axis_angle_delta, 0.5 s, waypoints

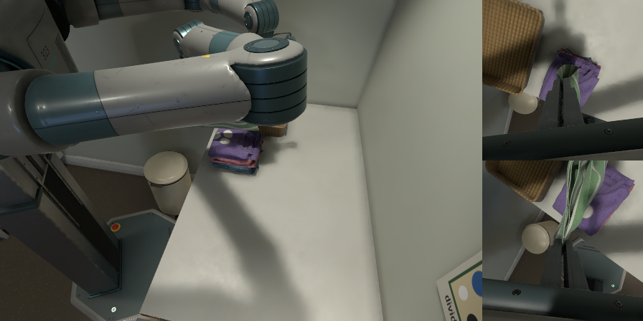R 438 51 244, 5 29 -96, -5 -95 -29, 5. L 601 35 248, -1 7 -100, 1 -100 -7, 4. Base. Camera 362 -661 772, 18 65 -74, 96 -27 -1

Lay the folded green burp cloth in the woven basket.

right position: 11.2 15.7 -0.5; rotation: 0.60 -0.21 -0.77 16.5; gripper: 0.4
left position: 10.3 12.4 -0.8; rotation: 0.07 -0.07 -0.99 11.7; gripper: 0.1
base: 0.0 0.0 0.0
